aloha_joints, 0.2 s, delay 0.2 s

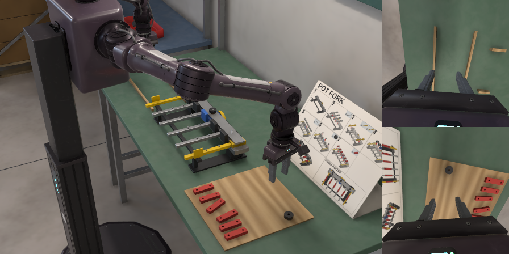R joints 99 80 -120 75 -70 7 -14, 408 -576 125, 0 1 -100, -98 -18 0, 49. L joints 111 75 -128 112 -71 -2 30, 395 368 149, 0 1 -100, 100 -9 0, 54. Torso joints 859. Base. Camera -396 -1476 1084, 40 73 -55, 87 -50 -3
[1.935, 1.304, -2.236, 1.954, -1.248, -0.032, 0.522, 0.49, 1.733, 1.391, -2.102, 1.308, -1.220, 0.128, -0.249, 0.45, 0.859, 0.000, 0.000, 0.000]

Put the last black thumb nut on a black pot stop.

[1.935, 1.304, -2.236, 1.953, -1.248, -0.032, 0.521, 0.49, 1.525, 1.254, -2.172, 0.948, -1.015, 0.343, -0.679, 0.45, 0.859, 0.000, 0.000, 0.000]
